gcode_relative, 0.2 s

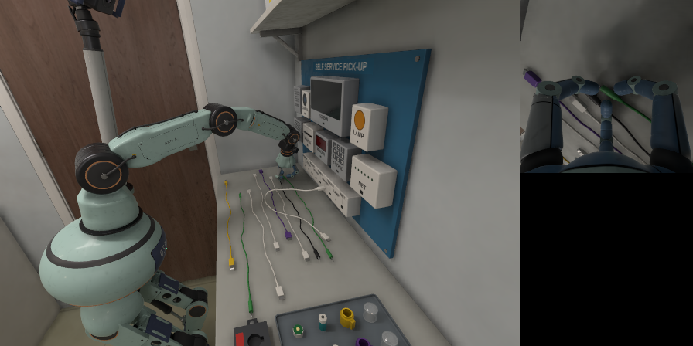R 578 383 9, -6 32 -95, 18 -93 -33, 25, tips 0 -21 133, 18 10 132, -18 10 132. Base. Camera 319 -678 539, 12 90 -42, 98 -17 -9

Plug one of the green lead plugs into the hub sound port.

G91 G1 X0.2 Y0.0 Z-2.1
